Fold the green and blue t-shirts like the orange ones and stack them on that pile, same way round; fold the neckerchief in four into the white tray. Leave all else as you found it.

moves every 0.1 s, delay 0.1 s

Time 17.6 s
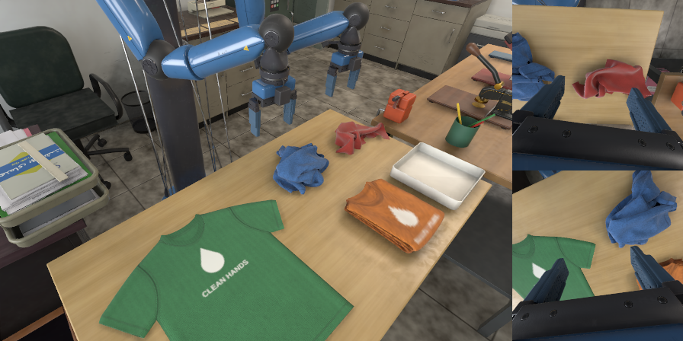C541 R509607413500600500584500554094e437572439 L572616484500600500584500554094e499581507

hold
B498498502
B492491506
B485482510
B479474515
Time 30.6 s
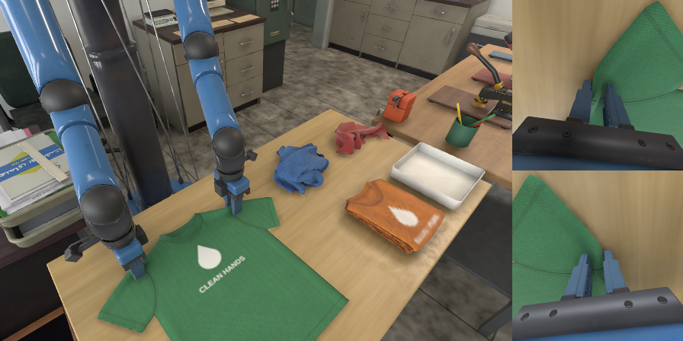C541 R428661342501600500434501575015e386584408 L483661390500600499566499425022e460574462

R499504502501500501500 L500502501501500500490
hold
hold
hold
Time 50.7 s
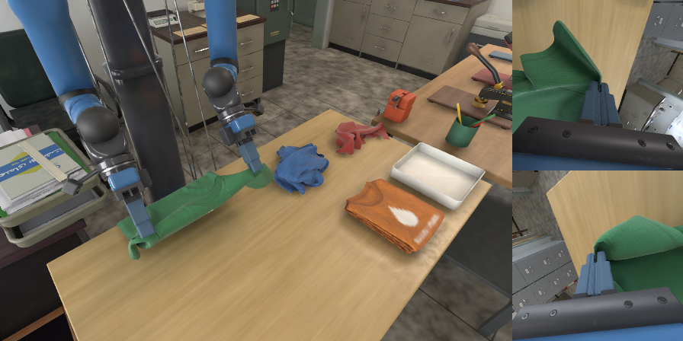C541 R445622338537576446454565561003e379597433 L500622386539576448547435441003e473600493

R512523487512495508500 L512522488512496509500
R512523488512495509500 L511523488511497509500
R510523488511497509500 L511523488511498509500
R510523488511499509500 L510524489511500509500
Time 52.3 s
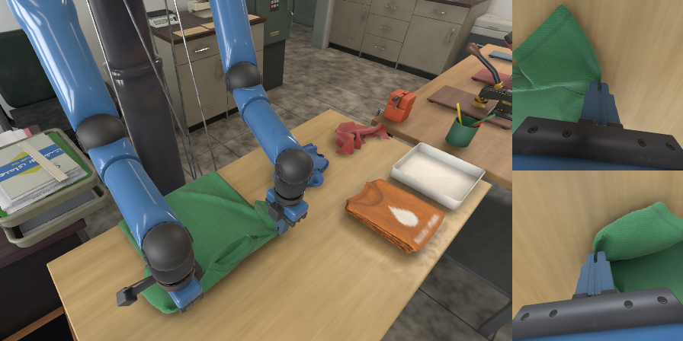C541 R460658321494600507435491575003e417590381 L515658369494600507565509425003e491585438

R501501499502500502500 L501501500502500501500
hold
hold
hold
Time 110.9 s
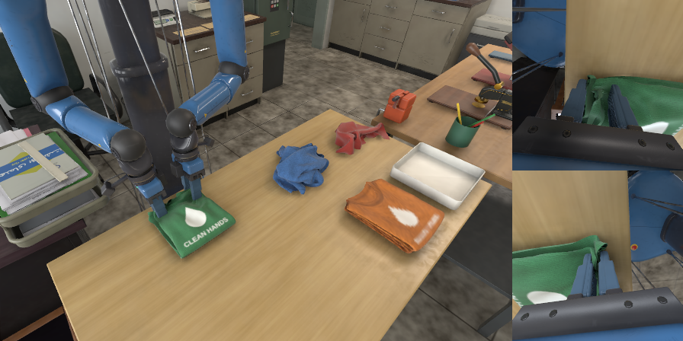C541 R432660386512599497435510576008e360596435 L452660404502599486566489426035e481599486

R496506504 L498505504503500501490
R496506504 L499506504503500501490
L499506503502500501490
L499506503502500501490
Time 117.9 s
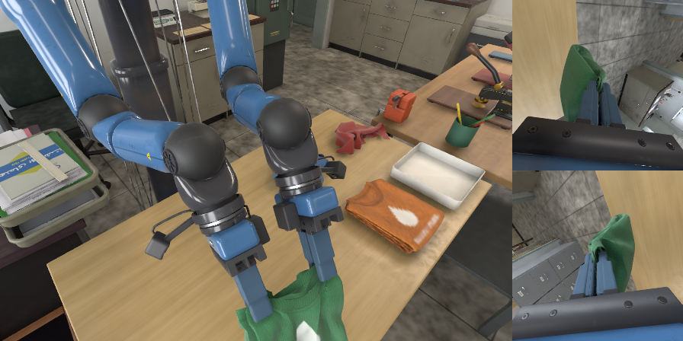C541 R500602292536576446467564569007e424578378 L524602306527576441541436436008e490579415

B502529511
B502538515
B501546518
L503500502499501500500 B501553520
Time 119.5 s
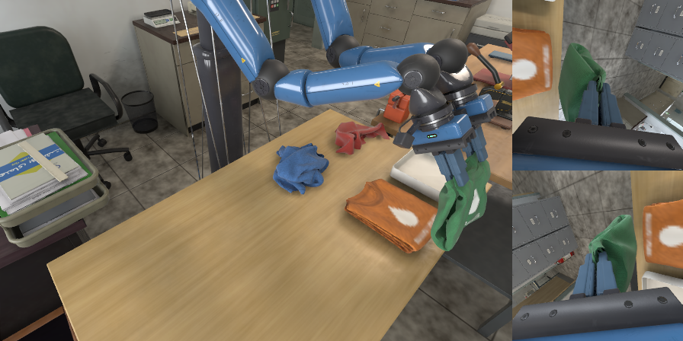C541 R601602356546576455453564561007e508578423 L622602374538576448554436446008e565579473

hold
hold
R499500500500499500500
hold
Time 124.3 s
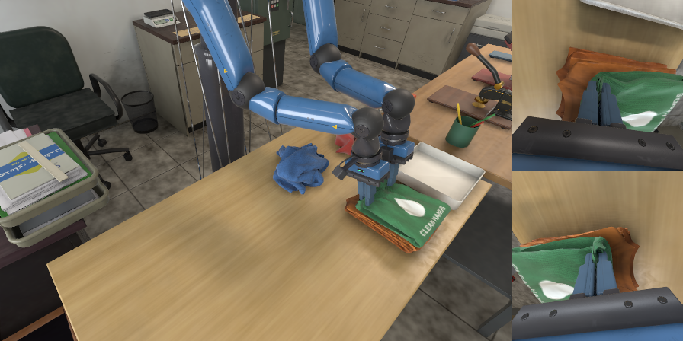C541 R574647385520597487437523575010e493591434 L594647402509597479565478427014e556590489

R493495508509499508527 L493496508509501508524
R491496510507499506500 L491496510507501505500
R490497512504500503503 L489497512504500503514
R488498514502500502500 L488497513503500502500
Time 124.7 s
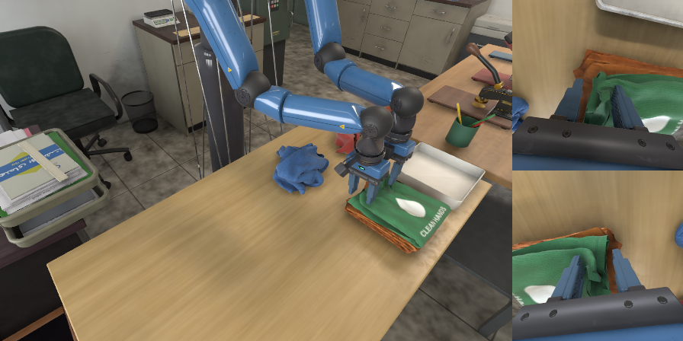C541 R570646389511599499435508575047e497589432 L591646406500599490566493425047e558588485

R487496515502500502500 L487497514502500502500
R487494515502500502500 L487494515501500502500
R488491514501500501503 L488491515501500501503
R488486514 L488486514
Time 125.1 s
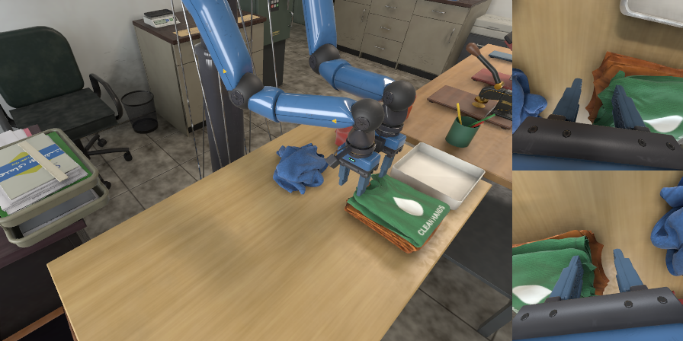C541 R565644395508600502435504576050e492591435 L585644413497600492566496425050e556591490

R488482513 L488482514
R487479511499500499500 L491479514499500499500
R488478509 L493478513
R490481507499500499500 L494481511499500499500
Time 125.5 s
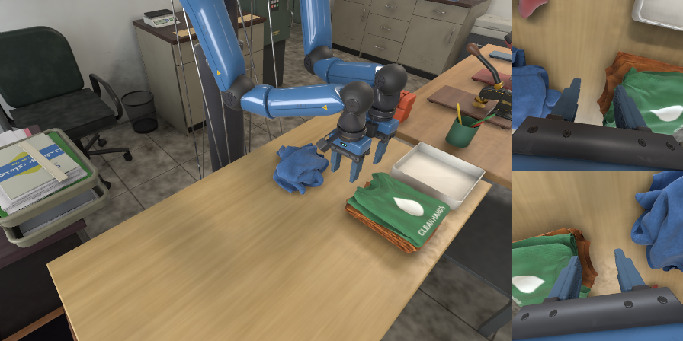C541 R559635401509600500435506576050e487594439 L581635419498600491566495425050e553594496

R493486504 L496486507499500499500
R496492501 L499493504
R499498500500500500500
hold
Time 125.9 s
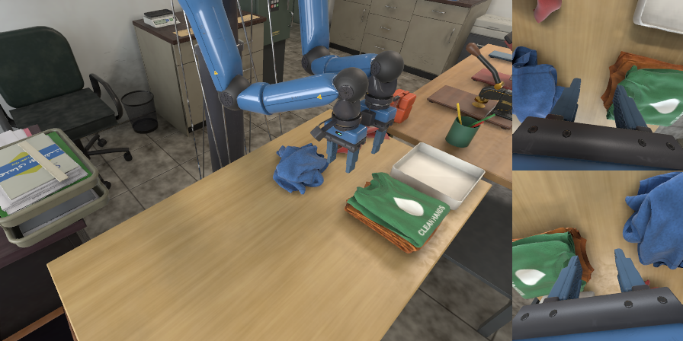C541 R557630402510599500435507576050e485595440 L580630422499599490566493425050e551595498

hold
R491498506499500500500 L494498508500500499500
R481496513498500500500 L488496518
R472495519498500500500 L482495526500500498500
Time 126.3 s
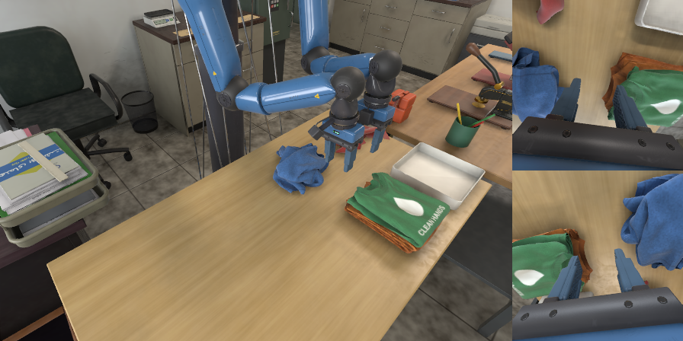C541 R554630404510599499435508576050e483596441 L578630424500600490566493425050e551595500

R467494523498500500500 L480494530500500497500
R465494524497500501500 L479494532500500497500
R465495523497500501500 L479494532500500498500
R466495523498500500500 L479495532500500498500
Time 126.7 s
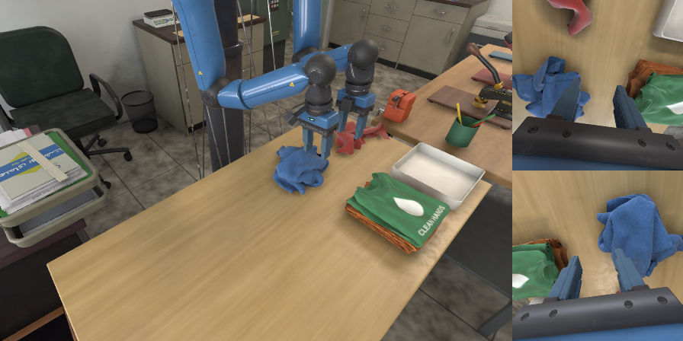C541 R540627414510599494435511575050e470599449 L569627437504599490565489425050e545599512

R467495523498500500500 L480495532500500498500
R468495521498500501500 L480495530500500498500
R471495520498500501500 L482495527500500498500
R477496516 L486496522501500498500
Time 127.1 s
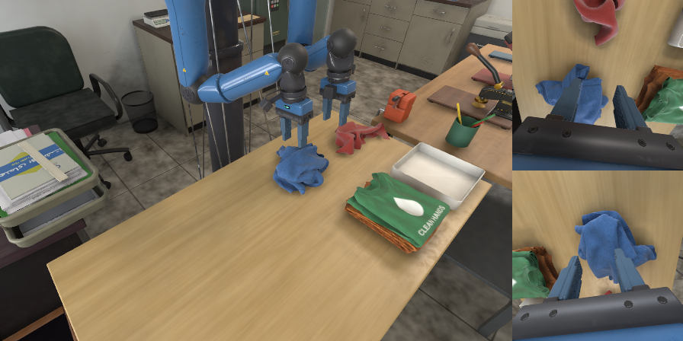C541 R525625424510599491435513575050e454600457 L560625451508599489565487425050e540600527

R483498511499500500500 L490498515
R492499505 L495499507
R498500501 L499500502
L500501500500500500500
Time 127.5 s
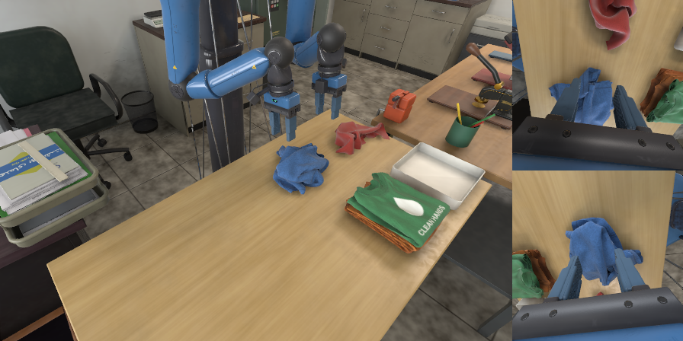C541 R519624428510599489435515575050e446599460 L557624457509599490565486425050e539600534

L500500500
R500500500500501500503 L500500500500500500503
R500501499501504500500 L500501499
R501503496501509500500 L500503498501500501500
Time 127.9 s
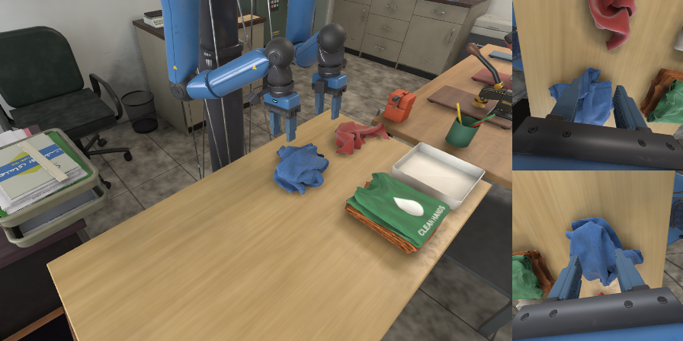C541 R519624428510599489436514576051e446599460 L557624457509599490565486425050e539600534

R502505494501513500495 L500506498
R502506493502516500493 L500507497501500501496
R502506493502517500500 L499507496501500501500
R501506493501517500500 L499506496501500501492
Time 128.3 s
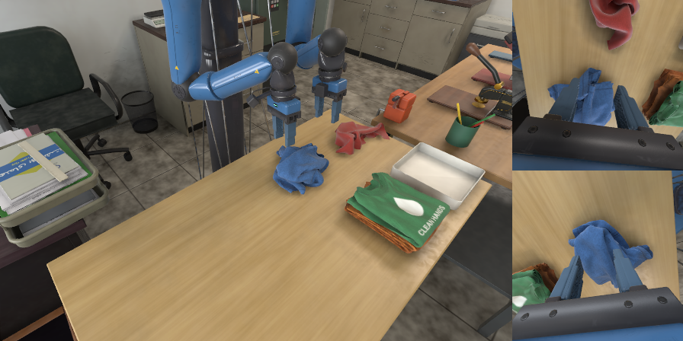C541 R520626425507599490453512588046e447599460 L557627456508599491565488425053e539600533

R501506493501517500500 L499506497501500501500
R502506493502517500500 L500507497501500501500
R502507493502517500500 L500507496501500501500
R501507493502516500496 L500507497501500501497
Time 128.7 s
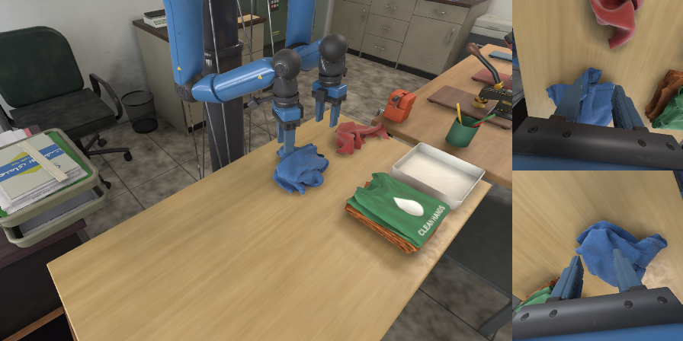C541 R521629422505599491478510597046e450600459 L556630454506600493565491425045e539600532

R501506493502516500500 L499506497501500501500
R502506493501517500495 L499507497501500501500
R502506494501517500506 L499507497501500501500
R502506494502517500500 L500506497501500501497
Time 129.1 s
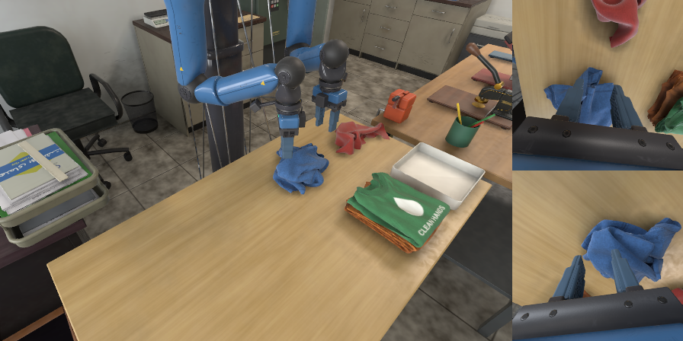C541 R521632419503600492504508600041e453600458 L556633453505600495566493425042e539600530

R502506493502517500500 L500506496501500501507
R502506493501517500497 L500507496501500501500
R501506493501517500500 L499507497501500501500
R501506493501516499496 L499507497501500501496
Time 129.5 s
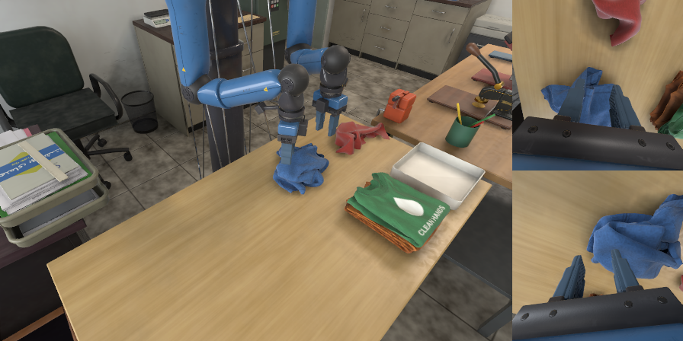C541 R522635416501600495530505595041e455600457 L556636451503600496566495425039e539600528

R502506493502516499506 L499507497501500501500
R502506494502517500500 L499506497501500501495
R502506493501517500500 L500506497501500501500
R502507493501516500497 L500507496501500501500
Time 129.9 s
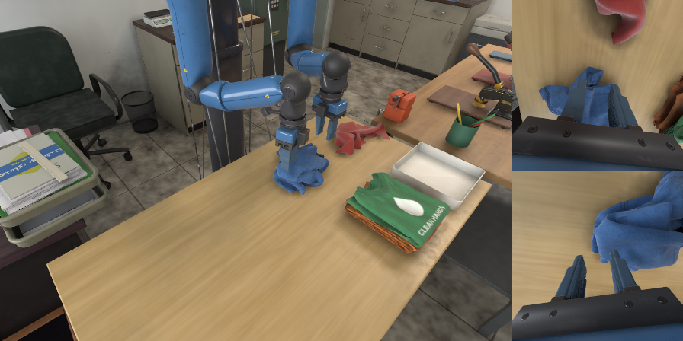C541 R523638413500600497554502584037e457600456 L556639450501600498566498425034e540600527

R502506494502516500500 L500507497
R502505494502515500500 L500505497501500501500
R501504496501511500500 L499504498501500501503
R500503497500508500500 L499503499
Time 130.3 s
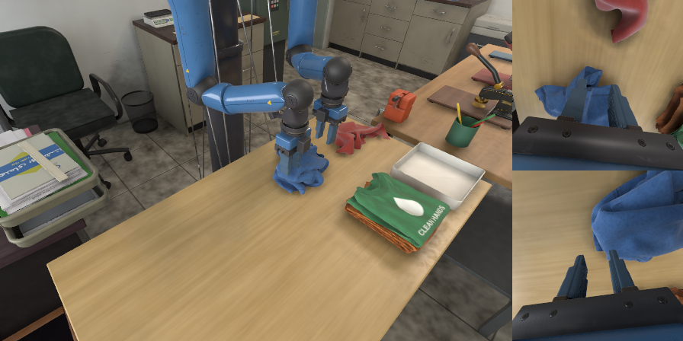C541 R524641410500600499572501570034e460600455 L556642448500600500566500425034e540600525

hold
R500500500500501500500 L500500500500500500495
hold
hold
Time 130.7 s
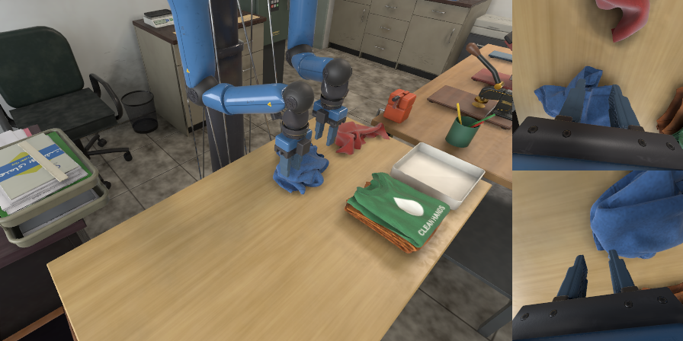C541 R524642409500600499576500566034e460600454 L556643448500600500566500425037e540600525

L500500500500500500505
hold
hold
R499507496500500500503 L501507500
R498515492500500500496 L502515501
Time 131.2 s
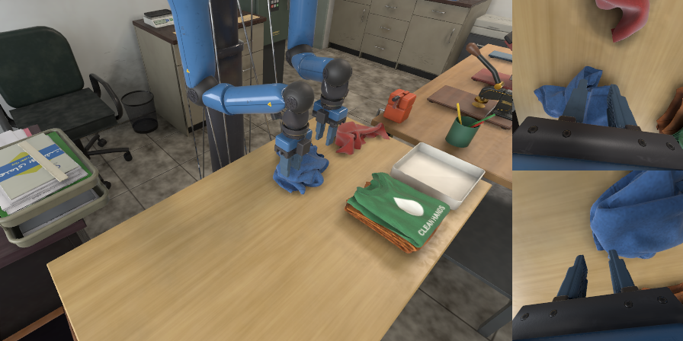C541 R524642409500600499575500566034e460600454 L556643448500600500566500425032e540600525

R498519491 L502520501500500500503
R498521492 L502521500500500500503
R500520496 L501519500500500500495
R502517501 L500515500
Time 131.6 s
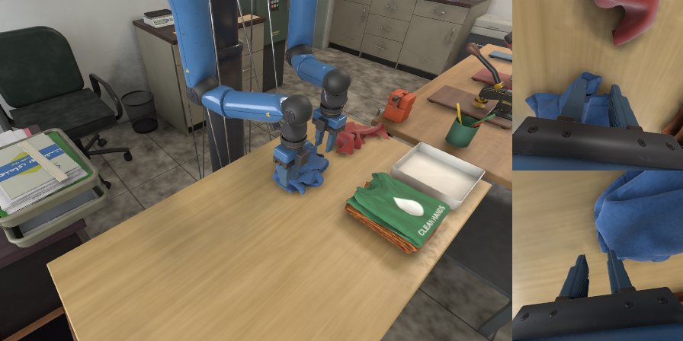C541 R523650406500600500575500566030e460600454 L557651448500600500566500425035e540600526

R503514505 L498512500
R504513506 L497511499
R504512506 L498509499
R503511504 L499509499
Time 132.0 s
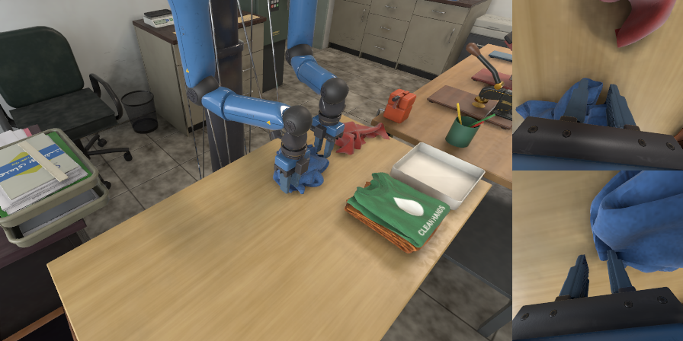C541 R524657407500600499575501566030e460600454 L556657448500600500566500425030e540600526

R501509502 L499508499
R500507502 L499507499
R500505501 L499505500
R500504501 L500504500
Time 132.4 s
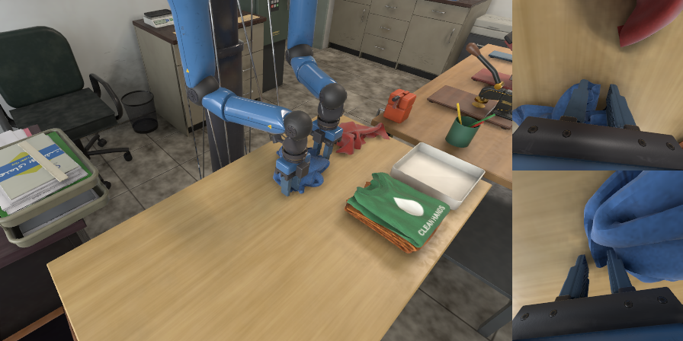C541 R525661408500600499575501566030e460600454 L556661447500600500566500425030e540600526

R500504501
hold
hold
R499504500500500501492 L501502499500500500490
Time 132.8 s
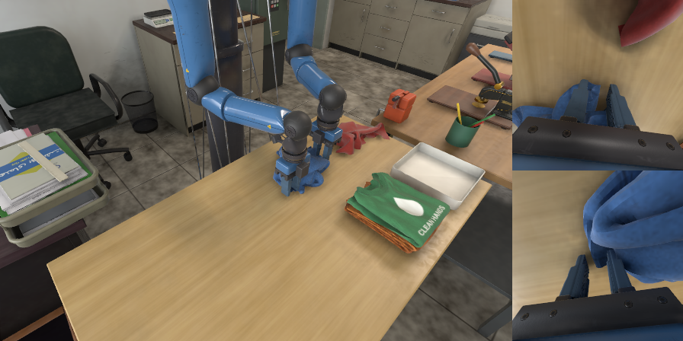C541 R525661408501600499575500566030e460600454 L555661447500600500566500425030e540600525

R498504499500500501485 L501502499500500500490
R498504499 L501502499500500500490
R497504498500500501484 L502502498500500499490
L503502497500500499488
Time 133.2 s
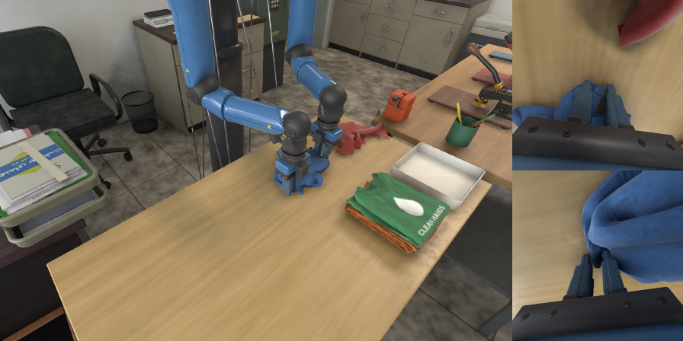C541 R525661408501600499575500566015e460600454 L556661447499600500566501425021e540600525

R496503498500500501495 L502502498500500500480
R496503498 L502502498
R497503498 L502502498500500499500
hold
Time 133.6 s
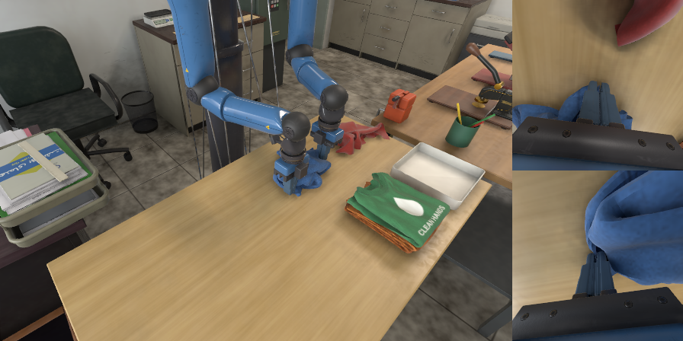C541 R524661407501600499575500566002e459600455 L556661447499600500566501425003e540600524

R498503499
hold
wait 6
R497499499500502501500 L502497500
R495494498500505501500 L503492502
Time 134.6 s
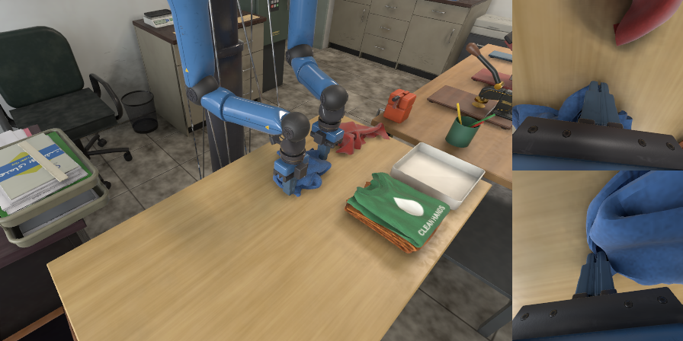C541 R524661407501600499575500566002e459600455 L556661446500600500565500424003e540600524

R494488497500507500500 L503486503
R493483496500508500500 L503482504
R491482496500509500500 L503481504
R490482495499511499500 L503482504499500499500
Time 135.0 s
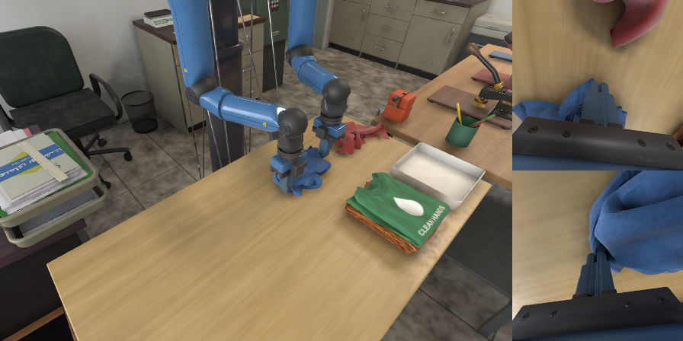C541 R521656406500600500581500558002e458600456 L558655447500600500566500424003e540600525

R489483494499514498500 L504482504498500498500
R487484493499516498500 L505482503498500498500
R485483492498516498500 L505482502498500498500
R484483491498516498500 L504483502498500498500
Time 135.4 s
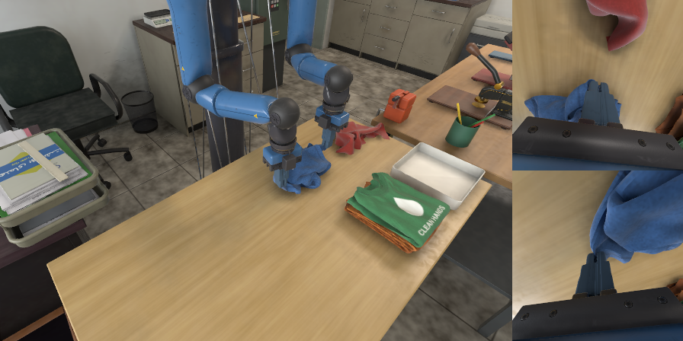C541 R516649403503600498592498540002e456600458 L559647449502600497565497424003e540600527

R483484490498516498500 L504483502498500498500
R483483490498516498500 L504483502498500498500
R485483490499516498500 L503483502498500498500
R486483489499516497500 L502483501498500498500
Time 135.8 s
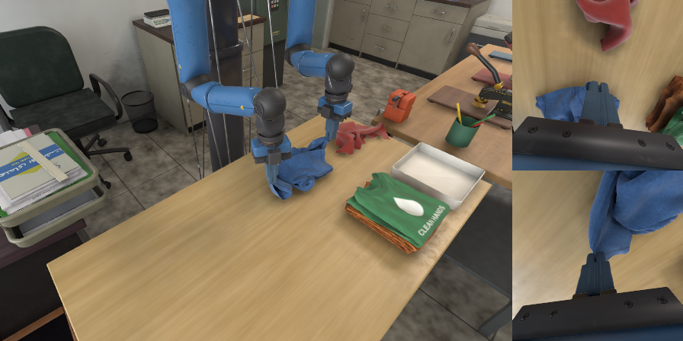C541 R509641399505600494599496517002e454600461 L561639450505600494565492425003e539600528

R487483489498515496500 L502483499497500497500
R489483489497515494500 L502483498495500496500
R490483489497515493500 L502483498495500495500
R490482489497514493500 L502483497495500495500
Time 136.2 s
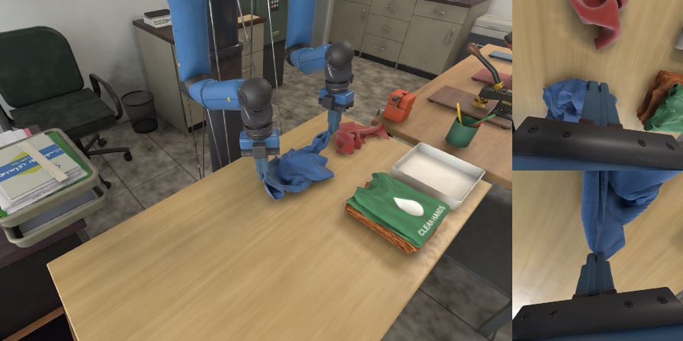C541 R503633394511599490599489493002e454600463 L562632450509599489565486425003e539600530

R490482489497514494500 L502483496495500496500
R490482489498515494500 L503483496495500496500
R490482489498515493500 L504483496494500495500
R490482488497514493500 L504484496494500495500
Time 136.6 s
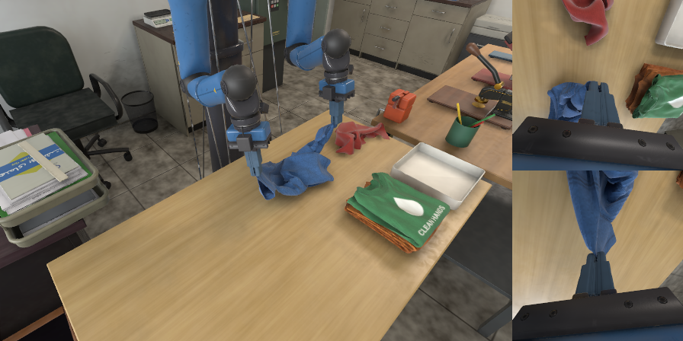C541 R499625389518597483593478472002e454599465 L563624448516597481563476427003e539600530

R491483490497513494500 L503485496495500495500
R492485491498512494500 L503486497496500496500
R493488493498510495500 L503488497497500497500
R495491494498507497500 L502491498497500498500
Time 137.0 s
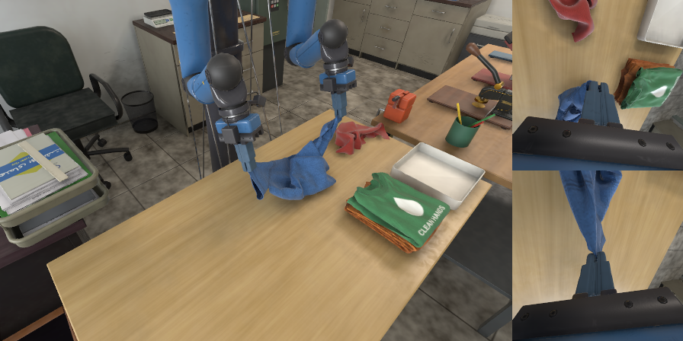C541 R495618385523594475583467455002e455599465 L565617446523594474561466429003e539600531

R498495497499504499500 L501496499
hold
hold
hold
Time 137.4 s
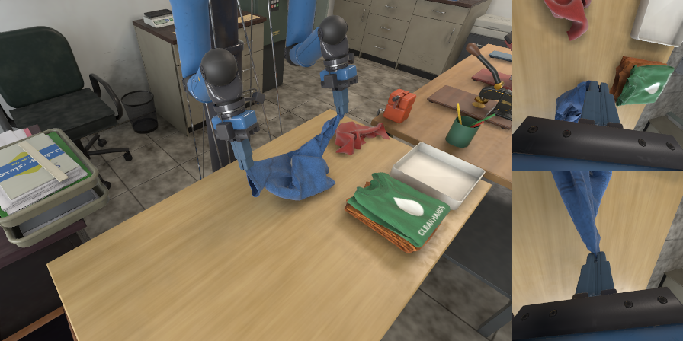C541 R493615383524593472579464449002e455599466 L565615446524593472561463430003e539600531

hold
hold
hold
hold
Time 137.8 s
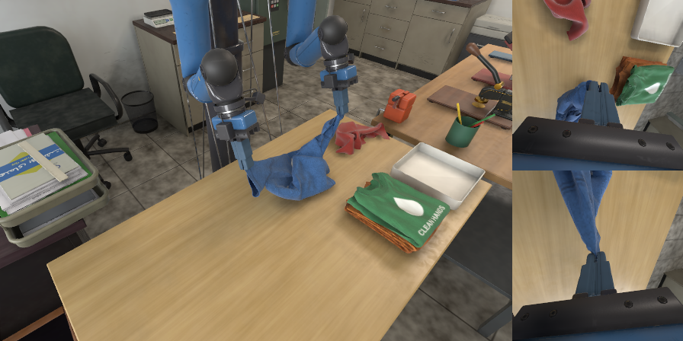C541 R493615383524593472579464450002e455599466 L565615446524593472561463430003e539600531

hold
R499498500500500499500 L500497500
R499492500e500492500 L500492500e500492500
R500484500e500483500 L500484500e500483501
R500478500e500479499 L500478500e500479500
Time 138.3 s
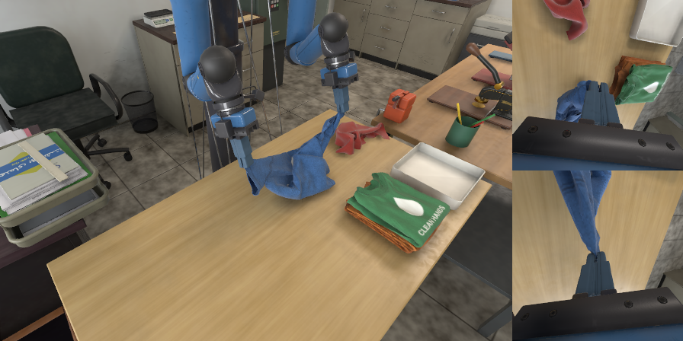C541 R493613383525593472578464450002e455598466 L565612446524593472561463430003e539599531

R500474500e501480496 L500474501e501480497
R500476500e501481497 L500476501e500480498
R500480500e500480500 L500480500e500480499
R500481500e500480501 L500481499e500480500
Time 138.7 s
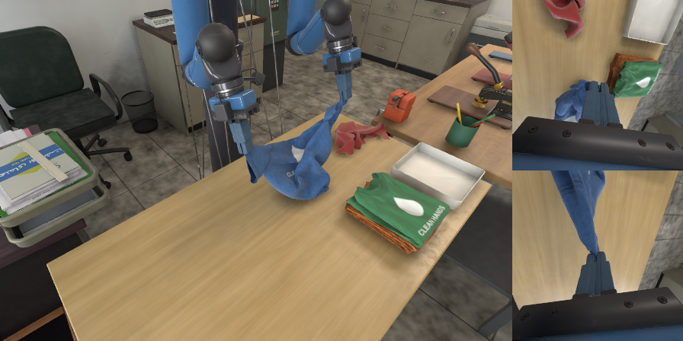C541 R493602383525593472578464450002e456589465 L565602446524593472561463430003e539590530

R500480501e500480500 L500480500e500480500
R500481501e500480500 L500481500e500480500
R500486500e499480503 L500486500e499480503
R500494500e499486503 L500493500e499487504
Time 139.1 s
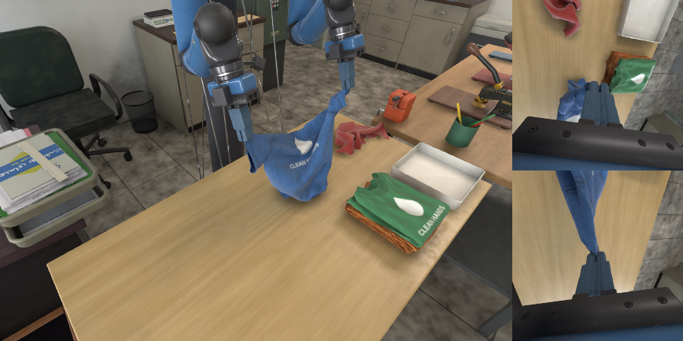C541 R493594383525593472578464450002e456580465 L565594446524593472561463430003e539581530

hold
hold
hold
hold
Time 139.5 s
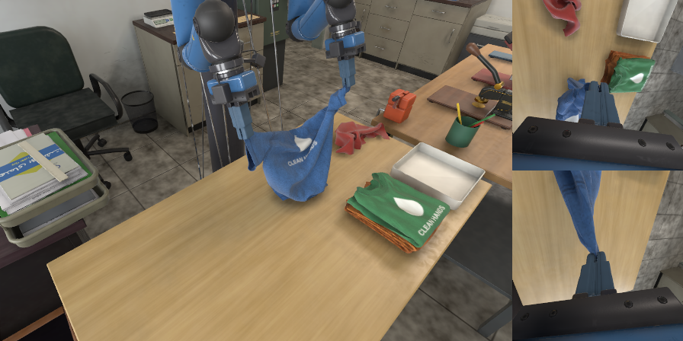C541 R493593383525593472578464450002e455577466 L565593446524593472561463430003e539578531

hold
B499498500
B497494499
R499499500 B494488498
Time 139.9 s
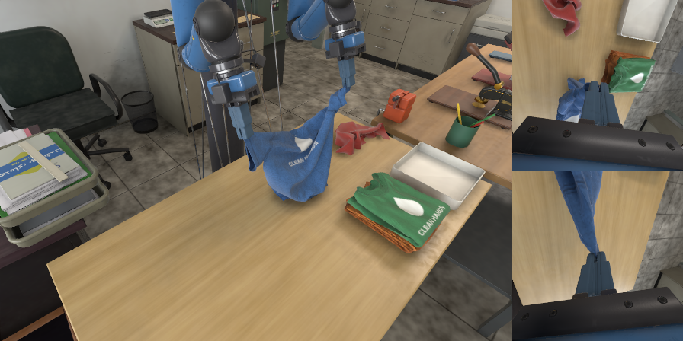C541 R493593383524593472578464450002e455577466 L565593446524593472561463430003e539578531

B491483497
B489479497
B487474496
B485470496
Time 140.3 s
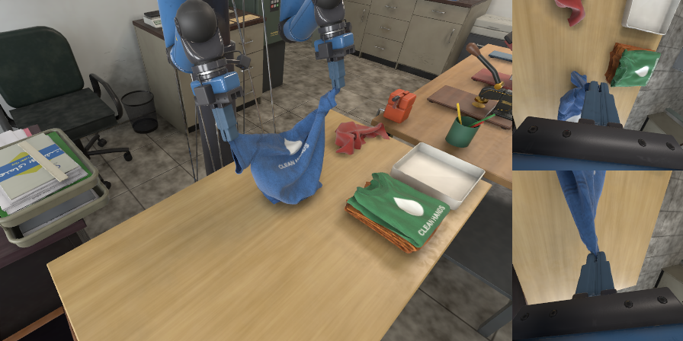C541 R483593381524593471578464449002e447577464 L556593443524593471560463429003e531578528

B483467495
B481465494
B480462494
B479460494
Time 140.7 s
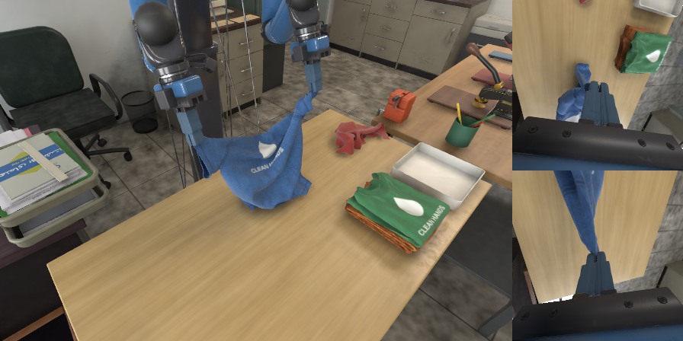C541 R464593377524593471577464448002e430577461 L538593437523593471559463428003e516578524

B478458494
B478457493
B478457493
B478458493
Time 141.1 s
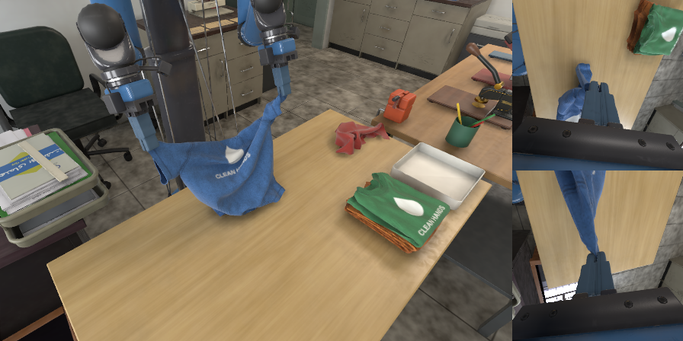C541 R441593372523593470576464446002e409577457 L516593431523593471557463427003e496578518

B479459494
B480460494
B481462494
B482465494
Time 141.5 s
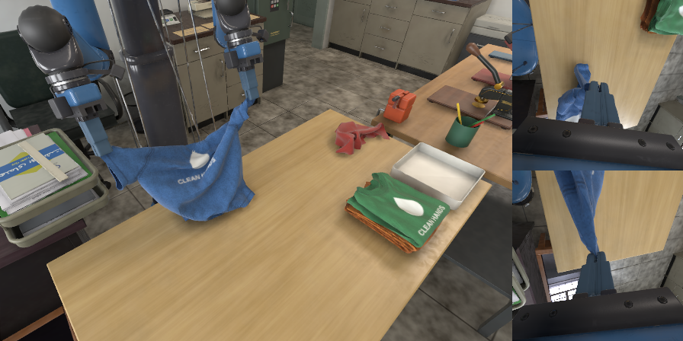C541 R418593368523593470575464445002e388577453 L494593426522593470556463426003e476578513

B483468495
B485472496
B488476496
B490481497
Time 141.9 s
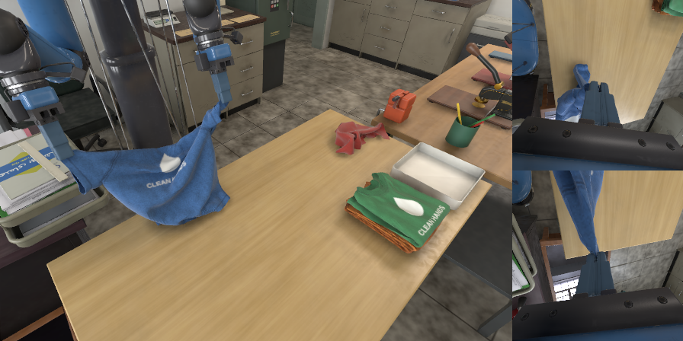C541 R401593365522593470574464443002e372577451 L478593422522593470555463425003e460578509

B492485498
B495490499
B498495499
hold
